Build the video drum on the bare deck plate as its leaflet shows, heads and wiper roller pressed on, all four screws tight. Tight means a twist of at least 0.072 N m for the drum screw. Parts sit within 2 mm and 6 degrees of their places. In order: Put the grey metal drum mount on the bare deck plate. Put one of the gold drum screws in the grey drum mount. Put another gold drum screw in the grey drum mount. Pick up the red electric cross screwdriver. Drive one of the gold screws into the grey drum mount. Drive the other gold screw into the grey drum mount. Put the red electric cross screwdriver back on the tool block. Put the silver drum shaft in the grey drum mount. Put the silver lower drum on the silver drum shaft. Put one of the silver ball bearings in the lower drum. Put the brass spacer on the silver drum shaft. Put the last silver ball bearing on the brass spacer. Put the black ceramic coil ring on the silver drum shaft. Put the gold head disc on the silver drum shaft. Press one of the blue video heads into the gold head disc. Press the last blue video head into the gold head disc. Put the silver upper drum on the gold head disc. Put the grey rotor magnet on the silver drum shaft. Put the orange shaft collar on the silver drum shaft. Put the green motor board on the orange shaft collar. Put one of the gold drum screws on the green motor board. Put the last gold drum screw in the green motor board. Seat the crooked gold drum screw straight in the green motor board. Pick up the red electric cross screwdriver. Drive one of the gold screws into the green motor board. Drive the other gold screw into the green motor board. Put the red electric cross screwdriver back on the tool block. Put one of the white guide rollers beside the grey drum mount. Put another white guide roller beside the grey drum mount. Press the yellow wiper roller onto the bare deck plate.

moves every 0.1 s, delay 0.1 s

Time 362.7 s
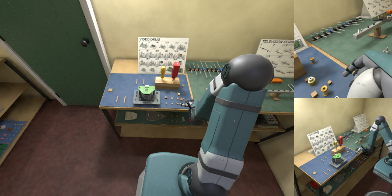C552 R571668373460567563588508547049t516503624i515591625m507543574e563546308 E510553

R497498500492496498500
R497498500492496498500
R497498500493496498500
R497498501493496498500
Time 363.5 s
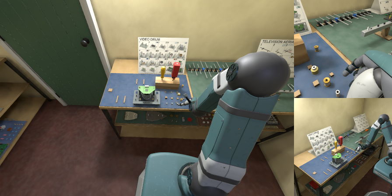C552 R569667373458580542583514555050t515502624i515591625m507543574e560541301 E510553

R497499500493494497500
R497499501493494497500
R497499501493494497500
R497500501493493497500
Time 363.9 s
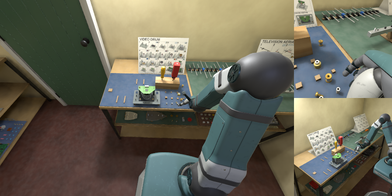C552 R568667373459586530578516560050t515502624i515591625m507543574e559539299 E510553

R497500501493493497500
R497499500494492497500
R497499501494492496500
R497500501494491496500
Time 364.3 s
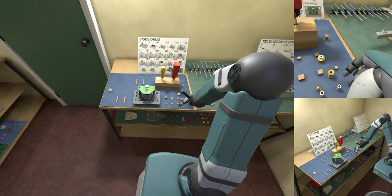C552 R566667372461590517572519567050t515502624i515591625m507543574e559539299 E510553

R497500501494490496500
R496500500494490496500
R496499500494489496500
R496500501494488495500
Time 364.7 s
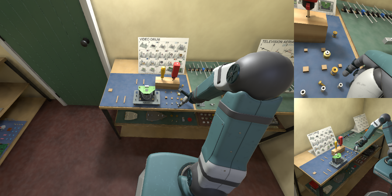C552 R565667372465594503563521575050t515502624i515591625m507543574e558539299 E510553

R496500501495487495500
R496500501495487495500
R496500501495486495500
R495501500496485494500
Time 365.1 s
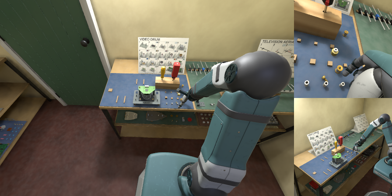C552 R564667372473596490549523584050t515502624i515591625m507543574e557540300 E510553

R495501500496483494500
R495501500496483494500
R495501500497482494500
R495501500498482494500
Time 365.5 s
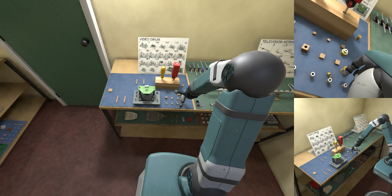C552 R562668371486597478529525592050t515502624i515591625m507543574e556540302 E510553

R495501500498486495500
R497502500499491497500
hold
R499500500500499500500
